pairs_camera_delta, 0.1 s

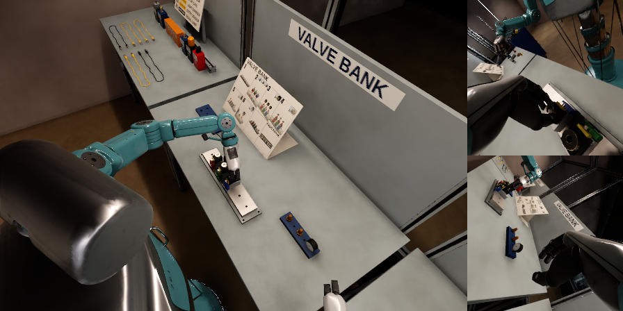R 272 396 711, 34 19 92, 1 -98 20, 30, tips 15 24 125, 24 69 125, 6 69 125. L -7 77 1039, 0 61 80, -35 -75 57, 17, tips 16 -31 124, 24 -63 125, 6 -63 125. Base. Camera 977, 0 -61 -79

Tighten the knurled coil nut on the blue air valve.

R: position x=+0 y=+0 z=+0 rotation rx=+0.1 ry=+0.0 rz=+0.0 grip=+1 thumb thumb_x=+0 thumb_y=+0 thumb_z=+0 index index_x=+0 index_y=+0 index_z=+0 | L: position x=+1 y=+0 z=-1 rotation rx=-0.1 ry=+11.9 rz=+15.5 grip=-15 thumb thumb_x=-1 thumb_y=-4 thumb_z=-1 index index_x=+0 index_y=+2 index_z=-1 middle middle_x=+0 middle_y=+1 middle_z=-1
